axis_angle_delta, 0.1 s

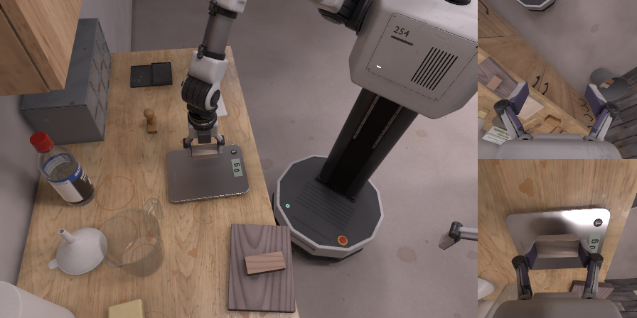R 556 -350 71, -1 -1 -100, -69 72 0, 69. L 564 248 255, 0 0 -100, 0 100 0, 96. Camera 940 -10 764, -49 -29 -82, -58 82 5

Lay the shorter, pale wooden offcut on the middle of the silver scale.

right position: 3.0 0.8 -2.2; rotation: 0.47 -0.71 -0.53 1.1; gripper: 6.0
left position: 0.0 0.0 0.0; rotation: -0.98 -0.18 0.06 0.1
